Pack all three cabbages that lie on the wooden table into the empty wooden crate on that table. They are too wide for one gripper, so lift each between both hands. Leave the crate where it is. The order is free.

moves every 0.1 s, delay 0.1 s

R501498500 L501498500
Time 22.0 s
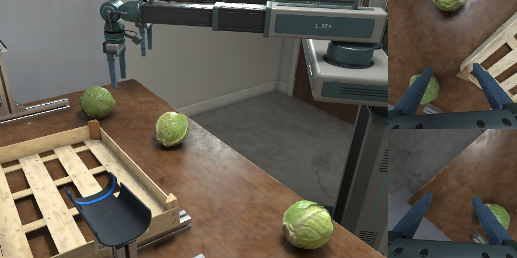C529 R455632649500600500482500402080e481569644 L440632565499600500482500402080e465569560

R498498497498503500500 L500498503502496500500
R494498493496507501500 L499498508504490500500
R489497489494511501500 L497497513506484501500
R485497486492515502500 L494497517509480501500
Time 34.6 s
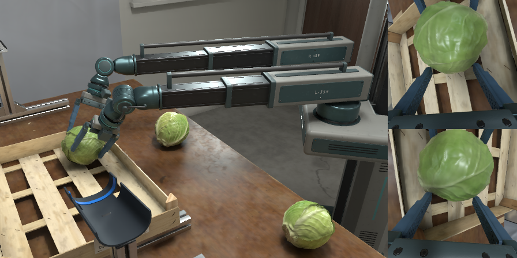C529 R411668531469582452420450466080e454616567 L421667506443581513579551534080e481616503

hold
hold
hold
R500496488
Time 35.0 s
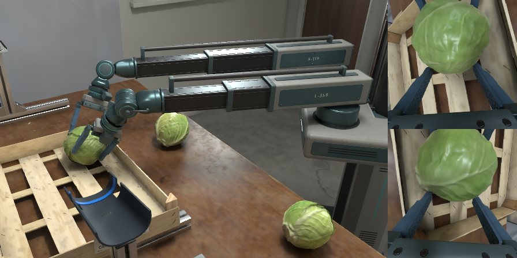C529 R411670531470582452420451465080e454619568 L421669506442580513579551534080e482619502

L498501508
R498496493 L501501503
R496496499 L504501495
R493496506 L508501488
R493495511 L509499484
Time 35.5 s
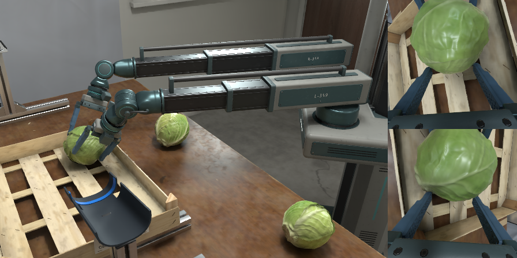C529 R409671531471582450420451466080e453619569 L422670504443581514580551533080e483619499

R497495510 L507497489
R500496505 L503497496
hold
L501498500500500500500
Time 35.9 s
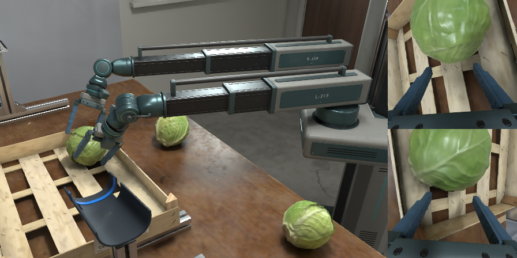C529 R408670534470581449420450467080e452619572 L424670500443581515580550533080e484619497

hold
hold
hold
hold
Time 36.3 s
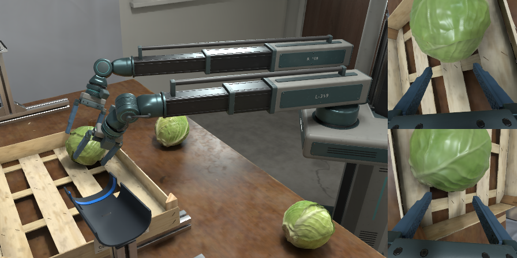C529 R408670534470581449420450467080e452619572 L424670500443581515580550533080e484619496

R500497501 L501496501
R501492501e499494500 L501491501e500494500
R501484501e500487500 L501484501e499487500
R501476501e500481501 L501477500e500481499
R501471501e501478502 L501472500e502478499
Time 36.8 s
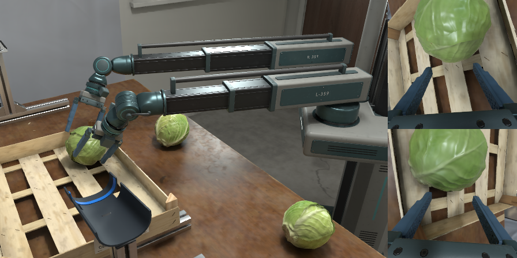C529 R408667534470581449420450467080e452616572 L424667500443581515580550533080e484616496

R501469500e502478503 L501469501e504478499
R501471500e501479501 L501471501e502479500
R501471501e500479501 L501471501e501479499
R501473501e500479500 L501473501e500479500
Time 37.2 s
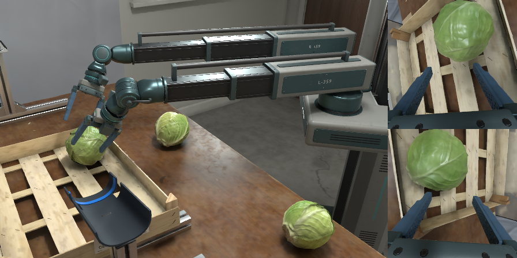C529 R408655534469580448420449468080e452603573 L424655500442580516579551533080e485603496

R501473501e500478500 L502473501e500478500
R501474500e499478499 L501474501e499478500
R501479500e498479497 L501479500e496479500
R501486500e498487497 L501486500e496487500
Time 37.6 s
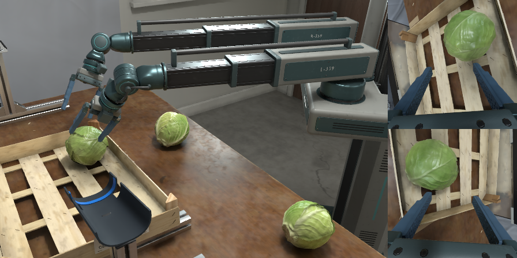C529 R408647534470580448420449468080e452596573 L424647500442580516579551533080e485596496

hold
hold
hold
hold
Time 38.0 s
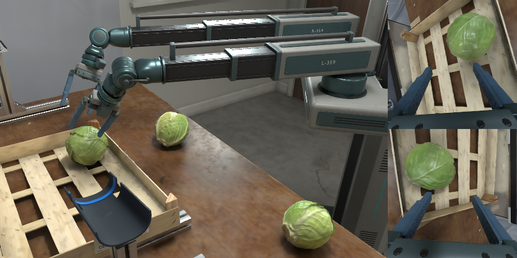C529 R408644534470581449420450467080e452592572 L424644500443581515580550533080e484592496

R514498511500501500500 L512498507500502500500
R528498522500503499500 L525498514501503500500
R542497532500504499500 L537498520501504499500
R549498536500504499500 L544499523501505499500
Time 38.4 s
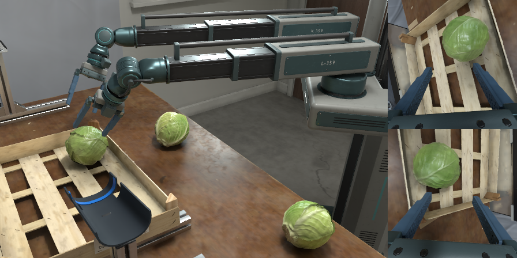C529 R413644538470581450419451469080e458593576 L429644503444581517581549531080e489593498

R552499538500504498500 L547499525501506499500
R553499536499505498500 L548499525501506499500
R554499534499505498500 L548499524501506499500
R556499533500505498500 L548499523502506498500
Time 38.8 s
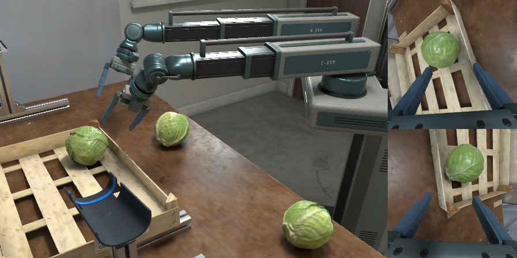C529 R435644554468582452416452475080e481593589 L449644513447582522584548525080e507593504

R556499531500504498500 L548499523502506498500
R556500530500504498500 L548499522501505499500
R557500529500505498500 L550499522501505499500
R556499527500505498500 L549499521501506498500
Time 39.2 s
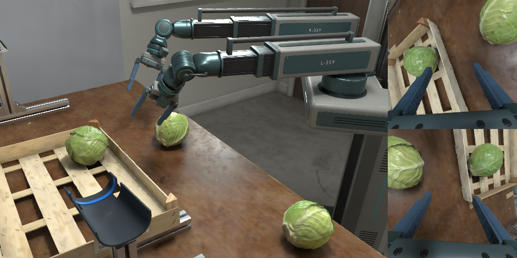C529 R463644569467582454413455482080e513593603 L472644524451582529587545518080e531593511

R546499520500504498500 L539500517501505498500
R533500514 L528499512501503499500
R517500507500501499500 L515499506
L505499502500501500500
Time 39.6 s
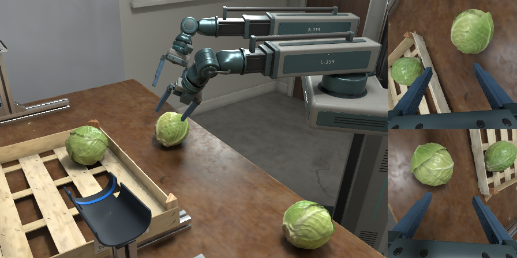C529 R480644577466583455411456486080e527592607 L487644530454583533589544514080e540592514

R500499500
hold
hold
hold
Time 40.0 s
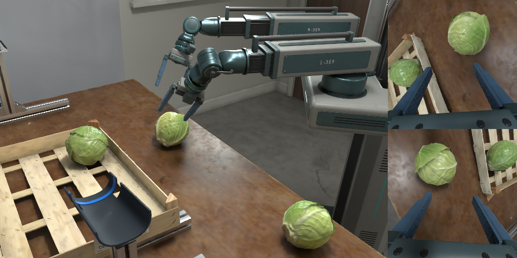C529 R481644578466583455411457487080e528592608 L488644530455583533589544513080e541592514

R502499500 L502499500
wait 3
R501500500 L501501501
R501505500e501508501 L501506501e500508500
R501513501e501515501 L501513500e500515499
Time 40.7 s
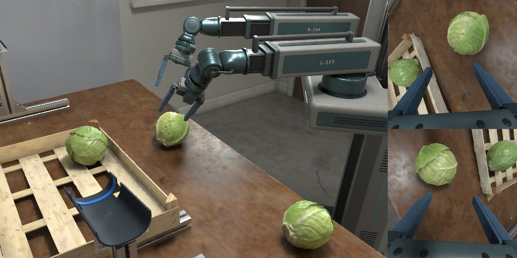C529 R481645578466583455411457487080e528594608 L488645530455583533589543513080e541594515

R501520501e500519499 L501520500e499519500
R501525500e499522498 L501525500e497522501
R501526500e498522497 L501526500e497522501
R501525500499500501500e499522499 L501525500e498522501
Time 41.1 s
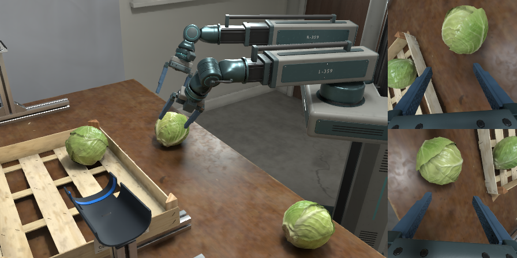C529 R481653578467583456411457487080e528601607 L488653530455583533589543513080e541601515

R501524500e500521499 L501524501e499521500
R501525500e499522499 L501525500e499522500
R501524500e500522500 L501524500e499522500
R501523501e500521500 L501523500e500521500
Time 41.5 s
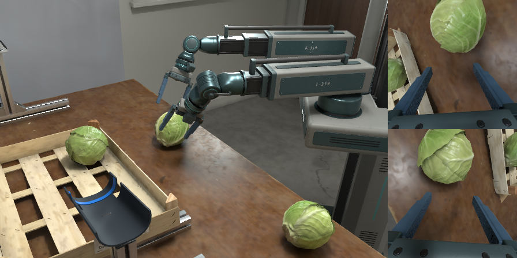C529 R481663578467584456410458486080e528611607 L488663530456584532590542512080e541611515

R501522501e500522501 L501522500e500522499
R501518500e502521502 L501518500e502521498
R501510500e501514502 L501510500e502514499
hold
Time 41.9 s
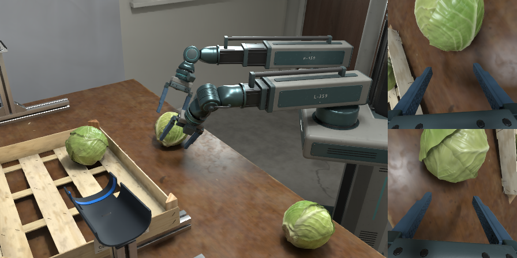C529 R481674578466583455411456487080e529622608 L488674530455583533589544513080e542622514

hold
hold
hold
R501499499 L500499502
